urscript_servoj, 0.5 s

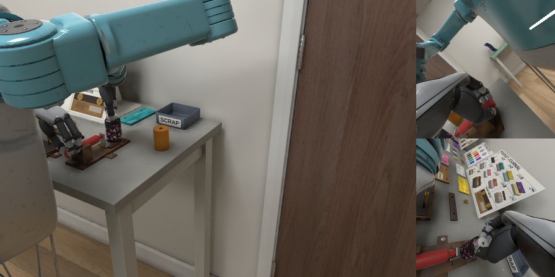R joints 110 24 -113 117 53 -48 66, 457 2 891, 0 -1 -100, 72 70 0, 20, tips 16 29 124, 24 63 125, 6 64 126. L joints 92 45 -119 131 44 -9 18, 305 5 850, 0 -40 -92, 1 92 -40, 18, tips 15 -31 124, 24 -63 126, 7 -64 125. Torso joints 251. Base. Camera -216 -665 1277, 78 43 -45, 49 -87 1
servoj([1.9140, 0.4236, -1.9690, 2.0363, 0.9316, -0.8457, 1.1520]) # right
rq_move(203) # right
set_thumb([0.016, 0.029, 0.124]) # right
set_index([0.024, 0.063, 0.125]) # right
set_middle([0.006, 0.064, 0.126]) # right
servoj([1.6018, 0.7771, -2.0760, 2.2839, 0.7687, -0.1544, 0.3195]) # left
rq_move(208) # left
set_thumb([0.015, -0.031, 0.124]) # left
set_index([0.024, -0.063, 0.126]) # left
set_middle([0.007, -0.064, 0.125]) # left
set_torso([0.251])
set_base([0.000, 0.000, 0.0000])

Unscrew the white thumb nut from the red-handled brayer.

servoj([1.9351, 0.4454, -2.0116, 1.8234, 1.7378, -0.5387, -0.1364]) # right
rq_move(241) # right
set_thumb([0.015, 0.037, 0.122]) # right
set_index([0.023, 0.060, 0.124]) # right
set_middle([0.006, 0.060, 0.124]) # right
servoj([1.6063, 0.7764, -2.0781, 2.2843, 0.7708, -0.1535, 0.3194]) # left
rq_move(248) # left
set_thumb([0.015, -0.040, 0.122]) # left
set_index([0.022, -0.055, 0.123]) # left
set_middle([0.007, -0.061, 0.124]) # left
set_base([0.000, 0.000, -0.0001])
